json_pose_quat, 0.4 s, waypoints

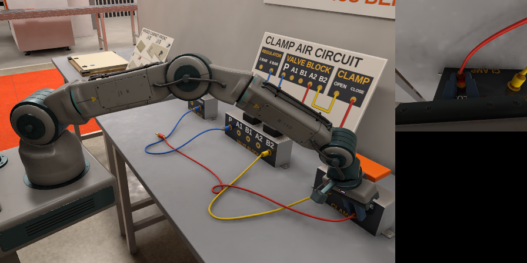R 596 -560 50, 39 -19 -90, 14 98 -15, 15. Base. Camera -92 -788 599, 55 69 -46, 78 -63 -1
{"arm": {"position": [0.596, -0.560, 0.050], "rotation": [0.203, 0.051, 0.974, -0.086], "gripper": 0.015}, "base": [0.000, 0.000, 0.000]}

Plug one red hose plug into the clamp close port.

{"arm": {"position": [0.594, -0.561, 0.050], "rotation": [0.220, 0.048, 0.970, -0.089], "gripper": 0.000}, "base": [0.001, 0.000, 0.005]}
